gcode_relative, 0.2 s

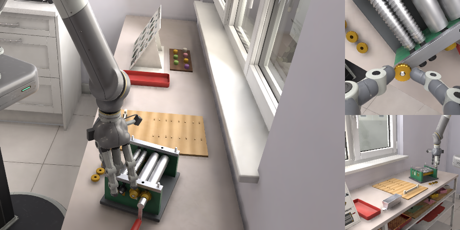R 508 59 147, 1 0 -100, 87 -50 1, 21, tips 0 -23 175, 30 95 177, 0 22 177, -30 94 177. Base. Camera 961 -597 858, -32 78 -54, 89 44 10

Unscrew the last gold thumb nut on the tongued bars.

G91 G1 X-0.9 Y-0.3 Z0.0 A-0.2 B0.5 C16.2 S6.7
